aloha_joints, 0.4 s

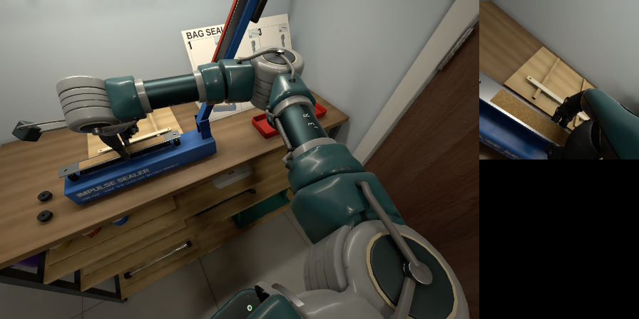R joints 95 32 -90 106 -123 87 -96, 574 -28 102, 1 0 -100, 99 -17 1, 28, tips 15 25 124, 24 68 125, 7 68 125, -10 41 58, -21 40 52. Torso joints 518. Base. Camera 115 -50 476, 51 -40 -77, -62 -79 0
[1.661, 0.556, -1.566, 1.855, -2.141, 1.525, -1.667, 0.29, 0.015, 0.025, 0.124, 0.024, 0.068, 0.125, 0.007, 0.068, 0.125, -0.010, 0.041, 0.058, -0.021, 0.040, 0.052, 0.518, 0.000, 0.000, 0.000]

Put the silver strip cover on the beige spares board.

[1.671, 0.555, -1.559, 1.851, -2.128, 1.532, -1.675, 0.13, 0.016, 0.035, 0.121, 0.023, 0.063, 0.124, 0.006, 0.062, 0.123, -0.011, 0.042, 0.057, -0.021, 0.042, 0.051, 0.519, 0.000, 0.000, 0.000]
